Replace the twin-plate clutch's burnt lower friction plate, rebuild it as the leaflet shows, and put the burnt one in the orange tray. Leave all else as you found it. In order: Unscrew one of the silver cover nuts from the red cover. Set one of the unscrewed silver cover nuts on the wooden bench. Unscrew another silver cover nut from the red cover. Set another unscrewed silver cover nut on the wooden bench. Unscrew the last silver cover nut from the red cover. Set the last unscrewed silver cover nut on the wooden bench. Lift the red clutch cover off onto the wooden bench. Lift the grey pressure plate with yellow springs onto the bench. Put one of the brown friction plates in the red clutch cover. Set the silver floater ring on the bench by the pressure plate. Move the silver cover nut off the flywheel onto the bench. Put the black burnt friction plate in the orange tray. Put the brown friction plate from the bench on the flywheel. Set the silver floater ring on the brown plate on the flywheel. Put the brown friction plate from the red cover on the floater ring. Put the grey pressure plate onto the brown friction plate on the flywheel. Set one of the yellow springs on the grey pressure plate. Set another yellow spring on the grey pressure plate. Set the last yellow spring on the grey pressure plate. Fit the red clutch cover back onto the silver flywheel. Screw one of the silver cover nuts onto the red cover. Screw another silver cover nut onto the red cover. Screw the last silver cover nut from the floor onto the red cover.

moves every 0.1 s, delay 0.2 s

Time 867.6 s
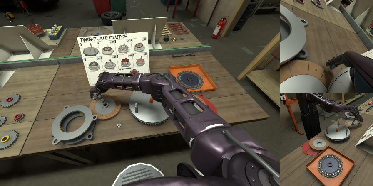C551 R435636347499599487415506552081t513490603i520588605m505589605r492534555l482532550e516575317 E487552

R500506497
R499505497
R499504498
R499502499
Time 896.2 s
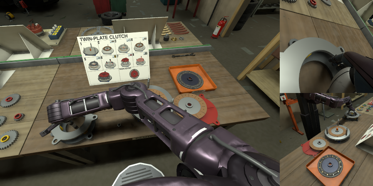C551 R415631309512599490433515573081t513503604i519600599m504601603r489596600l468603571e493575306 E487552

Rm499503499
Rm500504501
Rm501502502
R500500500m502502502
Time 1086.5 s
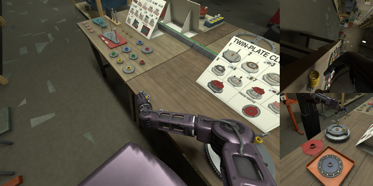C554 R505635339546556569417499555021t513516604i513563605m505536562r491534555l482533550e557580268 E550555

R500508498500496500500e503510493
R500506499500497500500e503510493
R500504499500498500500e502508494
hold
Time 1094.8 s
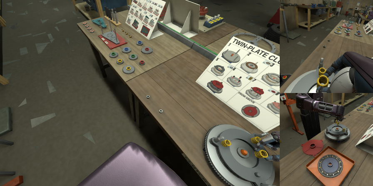C554 R598604261457585471444500583009t512524604i513553605m506538553r491536547l482535542e602550200 E550555

R506508480
R505511484e500499494
R504515488e500502497
R502515492
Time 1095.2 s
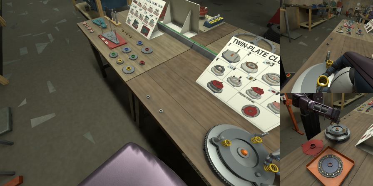C554 R601607252456585470443500582009t512524604i513553605m506538553r491536547l482535542e602549195 E550555

R500514494
R500512496
R499508498
hold
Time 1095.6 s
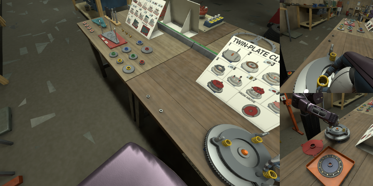C554 R602612249456585470443500582009t512524604i513553605m506538553r491536547l482535542e601550195 E550555

hold
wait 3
R498499501
R498498501
hold
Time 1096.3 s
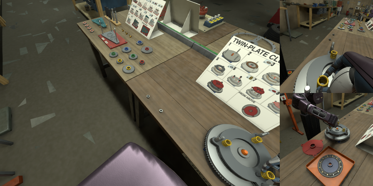C554 R602613249456585470443500582009t512524604i513553605m506538553r491536547l482535542e601551195 E550555

hold
Rt502514496
hold
R499500500
R498501500
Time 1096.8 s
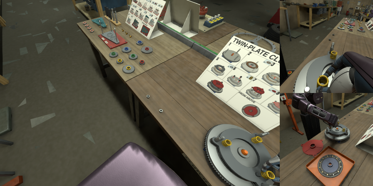C554 R602613249457585470443500582009t512524604i513553605m506538553r491536547l482535542e601551195 E550555

R497502500
R497503501
R497504500
R497504500
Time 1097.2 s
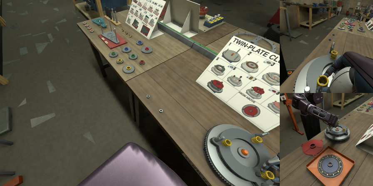C554 R602613249457585470443500582009t513524604i513553605m506538553r491536547l482535542e601551195 E550555

R497504500
R497503500
hold
hold
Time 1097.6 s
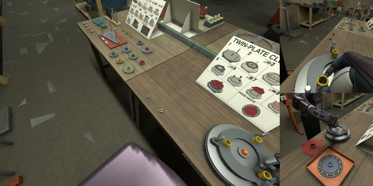C554 R601615249456585470443500582009t513524604i513553605m506538553r491536547l482535542e601552195 E550555

hold
R499500501
R499502501
R499503501
R499503500
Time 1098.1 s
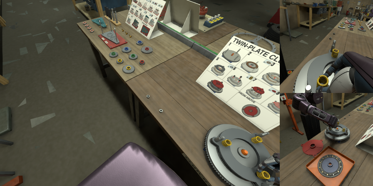C554 R601616249456585470443500582009t513524604i513553605m506538553r491536547l482535542e601552195 E550555

R499503500
hold
R499502500
R498502500
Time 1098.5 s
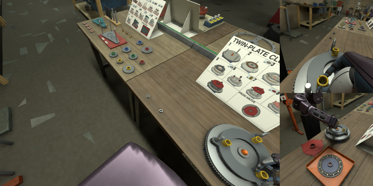C554 R601617249456585470443500582009t513524604i513553605m506538553r491536547l482535542e601553196 E550555

hold
hold
hold
R499500501t501507498i501493498
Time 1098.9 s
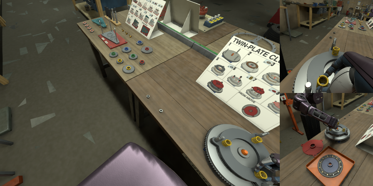C554 R601618249456585470443500582009t513524604i513553605m506538553r491536547l482535542e601553196 E550555

Rt501500500i500499500
Rt500498500i500502500
R499500500t500496500i500504500
Rt499495500i500507500m500500502r500500501l500500501
Rm500500505r500497503l500498504
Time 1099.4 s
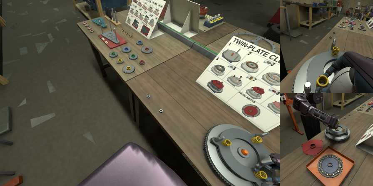C554 R601618249456585470443500582012t513522604i513554606m506538553r491536547l482535542e601553196 E550555

Rt500498500r500498505l500499503
Rm500500505r500499503l501499505
Rm500499504r500500502
R500495501m500499504r500500502l501499503
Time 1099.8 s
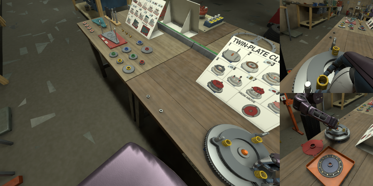C554 R601618249456585470443500582020t513517604i513561606m506537557r491534550l481534545e601554196 E550555

R502487503
R505479504r500500502l500500501
R506474503r500500502l500500501e501482503
R505478502e501481504
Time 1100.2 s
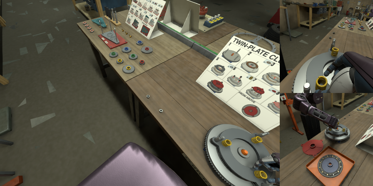C554 R602616250457585470443500582019t513517604i513561606m506536562r491534553l482533549e601553196 E550555

R502488501
Rr500500501
hold
hold
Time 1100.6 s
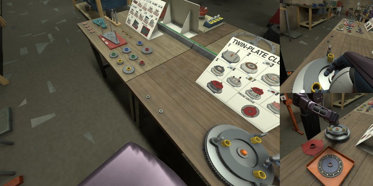C554 R604609251457585470443500582019t513517604i513561606m506536562r491534555l482533550e602548197 E550555

R505491495500502500500
R511483489500504499500e498476497
R513484484501507498500
R512489483502510496500
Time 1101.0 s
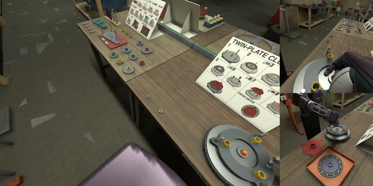C554 R606606248456585471446500584019t513517604i513561606m506536562r491533555l482533550e601544196 E550555

R509495483502512496500e495504468
R507498483502513495500e493507465
R506499484502514495500e491508465
R505499485502515495500e489505466
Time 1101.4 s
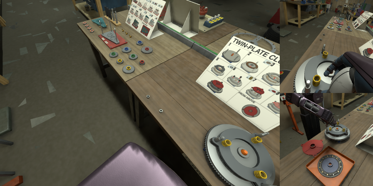C554 R611603242457588481460500592019t513517604i513561606m506536562r491533555l482533550e599542185 E550555

R506498486502516495500e488505467
R507498486501516494500e487505469
R507499486501516494500e486506470
R506498486501517494500
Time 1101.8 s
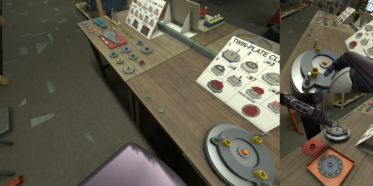C554 R614603236461592492481500598019t513517604i513561606m506536562r491533555l482533550e594544172 E550555

R506498486500517494500
R507499485500517493500
R507500485499517493500
R506501484499517494500
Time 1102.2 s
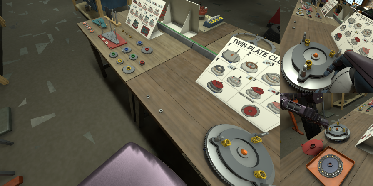C554 R618603230468595501505500600019t513517604i513561606m506536562r491533555l482533550e588546161 E550555

R506503483499517494500
R506504482499517494500
R505505483498516495500
R504506484497516495500
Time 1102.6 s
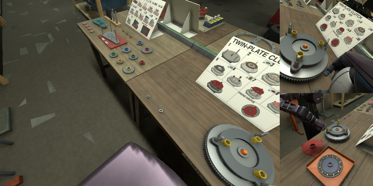C554 R621604223478597506529500596019t513517604i513561606m506536562r491533555l482533550e580549152 E550555

R503507484497516495500
R502507484497516495500
R501507485497516495500
R500508486497516496500e485508489
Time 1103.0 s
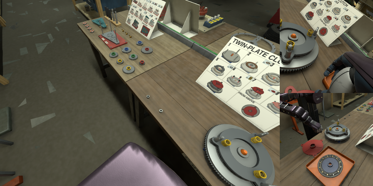C554 R623606217485599507548501588019t513517604i513561606m506536562r491533555l482533550e575551147 E550555

R501508487497515496500
R502509487497514496500
R502508487497513497500
R502508487497512497500
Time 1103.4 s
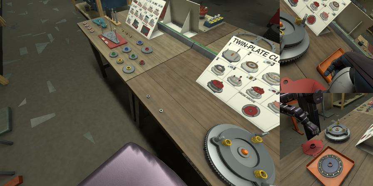C554 R624609211492600505566501575019t513517604i513561606m506536562r491533555l482533550e569553143 E550555

R501509486497511497500
R501511486497510498500
R501515488498508499500
R502518490498507499500
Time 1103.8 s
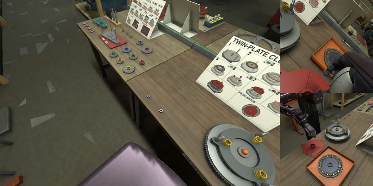C554 R625614204497600502579501561019t513517604i513561606m506536562r491533555l482533550e565554140 E550555

R501521493
R500521496
R500514499
hold
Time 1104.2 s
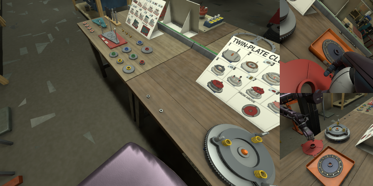C554 R625622201498600501583501556019t513517604i513561606m506536562r491533555l482533550e565554140 E550555

hold
R499499501
hold
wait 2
R500500502
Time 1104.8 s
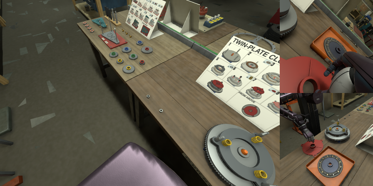C554 R626623200498600500583501556019t513517604i513561606m506536562r491533555l482533550e566554140 E550555

hold
hold
R500500501
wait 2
Ri500501500m500500501
Rt500494501i501508501m499501510
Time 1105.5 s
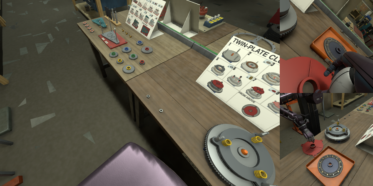C554 R626623201498600501582501557019t513517604i513561606m506536562r491533555l482533550e566554141 E550555

Rt500484501i502517501m498509527
Rt500477500i506523499m499534539
Rt500479498i505519498m500551531
Ri505511498m502541515
Rm502523502
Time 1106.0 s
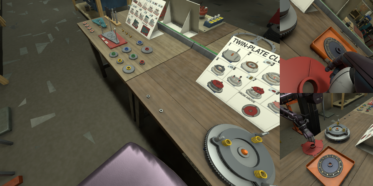C554 R626623201498600500582501557047t513502606i515578607m504546591r491533555l482533550e566554141 E550555

Rm501508499
hold
Rt500499500
hold
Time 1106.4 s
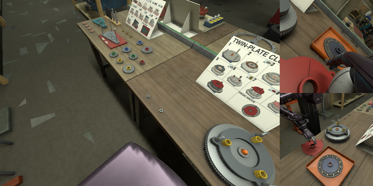C554 R626623201498600500582501557081t513490603i520589604m506589606r491533555l482533550e566554141 E550555

hold
R499502501t500506501i500492501m500495500
R499504501
R499508501t500506501i500494500m500495500
R500511501500501499500i500498500m500495500
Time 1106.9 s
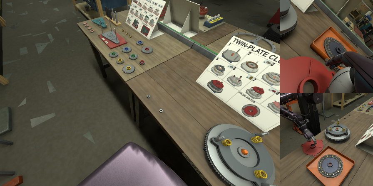C554 R626624201498600501582501557079t513493604i520582605m505586605r491533555l482533550e566554141 E550555

R500514501e509495506
R499516501500501500500e511493507
R499517501t500501499e511495508
R499517501499501500500t500501500i500498500m500497500e510499507
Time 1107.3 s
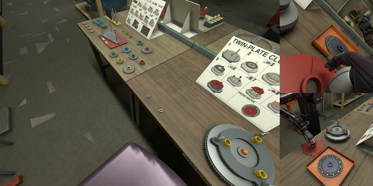C554 R626630201499600501583501556071t513497605i520581605m505581605r491533555l482533550e569553143 E550555

R499515501t500510502i500494501m500493500r500501498l500500498e509499507
R499513501500501500500t500501500i500501500m500501500r500501500l501500500
R499510501i500502500m500503500r500500501l500500501
R498506501l500500501
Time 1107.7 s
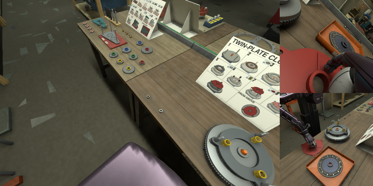C554 R626637201498600500584501555062t513502606i520577606m505577605r491534554l482533549e573553146 E550555

Rm500501500
Rt500499500
R499500501
hold
hold
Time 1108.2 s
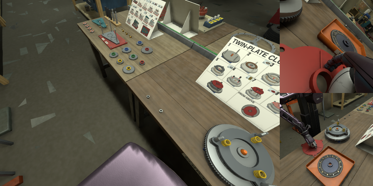C554 R625639201498600500584501554070t513498605i520580606m505581605r492534556l482533550e574553146 E550555

R500500500t500511500i500489500m500488500
R501500499
Rt500510500i500490500m500489500
Rt500502500
Rt500514499i499493500m500493499r500500499l500500499
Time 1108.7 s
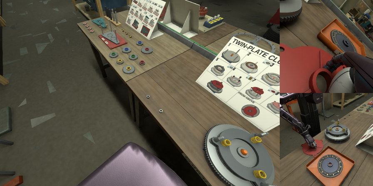C554 R626639200498600500584501554052t513507605i520571606m505571605r492534556l482533550e574553146 E550555

Rt502533493i499485498m499485496r500500497l500500498
Rt504546484i498477495m499478493l501500498
Rt504543485i498478495m499480493l501500498
Rt504540487m500479494r500500498l501501498
Rt504532492i498482497m500483496r500500498
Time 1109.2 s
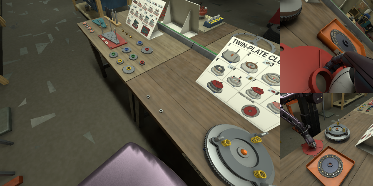C554 R626639200498600500584501555046t512510605i520569606m505569605r492534553l483533548e574553146 E550555

R500500501t503523495i498487498m500487497r500500498l500500498
Rt502514498i499491499m500492499r500500498l500500498
R500498501t502510499i499494499m500494499r500500498
R500496500t502508500i499495500m500495500r500500498l500500498
R499493500t501507500i499496500m500496500r500501498l500501499
R499490501t501510500i499495500r500501499
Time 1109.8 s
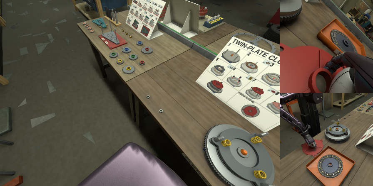C554 R626638200498600500584501555049t513508604i520569605m505569605r492534550l482533545e574553146 E550555

R499488502t501516498i499492499m500493498r500502500
R498487502t502525496i499487498m500489497
R498488501t501522495r500501499
R499491500t499490501i501506501m500506501r500498506l500499505
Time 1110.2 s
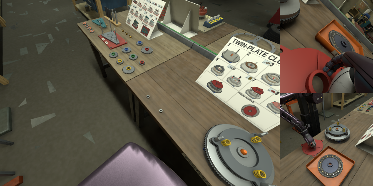C554 R626635200498600500584501554042t513512605i519566605m505566605r492535549l482534544e572553145 E550555

Rr500498506
Rl500499504
Rr500500502l500500502
hold
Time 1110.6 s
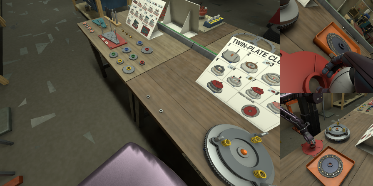C554 R626632200498600500584501554039t513515604i520566605m505566605r492534554l482533548e570552143 E550555

Rt500495500i500504500m500504500r500500501l500500501
R500500501500502500500t500487500i500513500m500512500
R500501501500503500500
R500503501
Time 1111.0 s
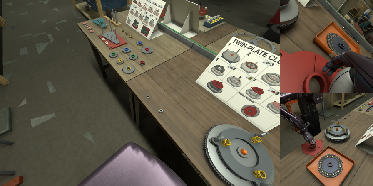C554 R626632200498600500584501554053t513507605i520572606m505572605r492534555l482533550e570552143 E550555

R500505501
R500507501
R499509501
R499510501
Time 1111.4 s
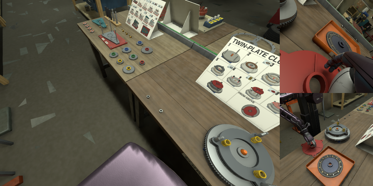C554 R626634200498600500585501552068t513499604i520580606m505579605r492534555l482533550e572552144 E550555

R499510501
R500508501
R500505501
R500503500
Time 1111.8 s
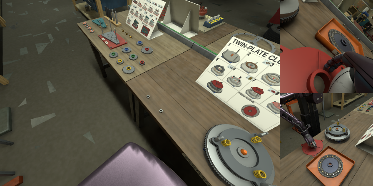C554 R626638200498600500585501552068t513499604i520580606m505579605r492534555l482533550e574553146 E550555

R500502501
hold
hold
R499501501t500506500i500496500m501494501
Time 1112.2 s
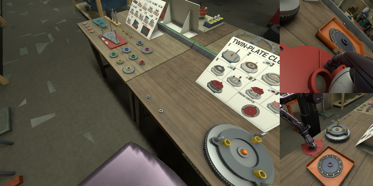C554 R626639200498600501585501552068t513499604i520580606m505579605r492534555l482533550e574553147 E550555

R498501501
Rt500506500
Rt500505500i500496500m500495500
Rt500505500i500496500m500495500
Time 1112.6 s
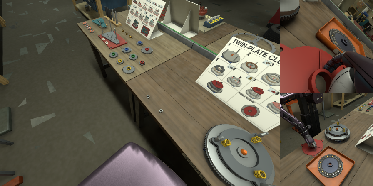C554 R626639200499600501585501552059t513504604i520576606m506576605r492534555l482533550e574553146 E550555

Rt500501500i500496500
Ri500496500m500495500
Ri500496500m500495500
Ri500496500m500495500
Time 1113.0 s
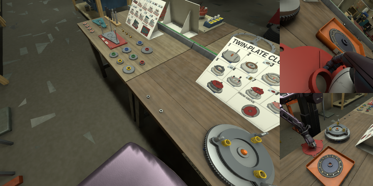C554 R626639200499600501585501552054t513505604i520571606m506573605r492534555l482533550e574553146 E550555

Ri500495500m500495500
Rm500495500
Ri500501500m499500500
Rt500513499i499496499m500496499r500500499l500500499
Rt501525497i499490499m500490498r500500497l500500498
Rt502532494i499485498m500485497l501500498
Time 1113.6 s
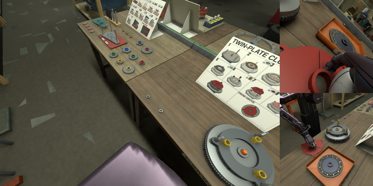C554 R626639200499600501585501552051t513506604i520569605m505569605r492534555l482533550e574553146 E550555

Ri499485498l501500498
R500500501t503531493i499483497m499483496r500500498l501500498
R500499501r500500498
R499497501r500500498l500500498
R499496501
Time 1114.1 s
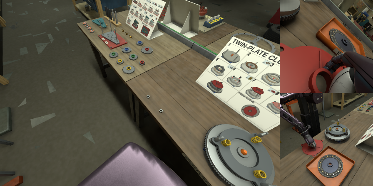C554 R626639200498600501585501552047t512508604i521568605m505568605r492534552l483533547e574553146 E550555

R499495501r500500498l500500498
R499494501
R498494501
Rt503532493r500501498l500501499
